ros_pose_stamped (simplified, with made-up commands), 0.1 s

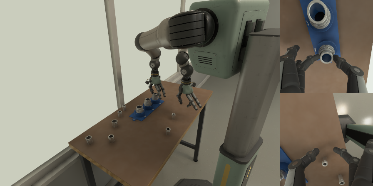R 284 -99 86, -2 0 -100, -100 0 2, 38, tips 0 -29 145, 23 103 129, 0 27 146, -23 103 129. L 541 -71 84, -2 1 -100, 100 0 -2, 34, tips 0 27 145, 23 -79 145, 0 -24 147, -23 -78 145. Base. Camera -272 716 645, 71 -55 -44, -63 -77 -5
right_pose: {position: {x: 0.2842, y: -0.0988, z: 0.0859}, orientation: {x: 0.705, y: -0.709, z: -0.007, w: 0.008}}
right_gripper: {position: 0.0375}
right_thumb: {thumb_x: 0.0000, thumb_y: -0.0285, thumb_z: 0.1447}
right_index: {index_x: 0.0230, index_y: 0.1027, index_z: 0.1292}
right_middle: {middle_x: 0.0000, middle_y: 0.0267, middle_z: 0.1464}
right_ring: {ring_x: -0.0230, ring_y: 0.1031, ring_z: 0.1286}
left_pose: {position: {x: 0.5409, y: -0.0706, z: 0.0835}, orientation: {x: -0.705, y: -0.709, z: 0.003, w: 0.010}}
left_gripper: {position: 0.0337}
left_thumb: {thumb_x: 0.0000, thumb_y: 0.0272, thumb_z: 0.1449}
left_index: {index_x: 0.0230, index_y: -0.0785, index_z: 0.1446}
left_middle: {middle_x: 0.0000, middle_y: -0.0243, middle_z: 0.1467}
left_ring: {ring_x: -0.0230, ring_y: -0.0778, ring_z: 0.1449}
base: {forward: 0.0000, left: 0.0000, turn_left: 0.000}

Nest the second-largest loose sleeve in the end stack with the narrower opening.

right_pose: {position: {x: 0.2842, y: -0.0987, z: 0.0859}, orientation: {x: 0.705, y: -0.709, z: -0.006, w: 0.008}}
right_thumb: {thumb_x: 0.0000, thumb_y: -0.0289, thumb_z: 0.1447}
right_index: {index_x: 0.0230, index_y: 0.1026, index_z: 0.1293}
right_middle: {middle_x: 0.0000, middle_y: 0.0268, middle_z: 0.1468}
right_ring: {ring_x: -0.0230, ring_y: 0.1039, ring_z: 0.1288}
left_pose: {position: {x: 0.5409, y: -0.0703, z: 0.0895}, orientation: {x: -0.705, y: -0.709, z: 0.004, w: 0.009}}
left_gripper: {position: 0.0406}
left_thumb: {thumb_x: 0.0000, thumb_y: 0.0322, thumb_z: 0.1450}
left_index: {index_x: 0.0230, index_y: -0.0805, index_z: 0.1436}
left_middle: {middle_x: 0.0000, middle_y: -0.0293, middle_z: 0.1467}
left_ring: {ring_x: -0.0230, ring_y: -0.0798, ring_z: 0.1439}
base: {forward: -0.0002, left: 0.0001, turn_left: 0.000}
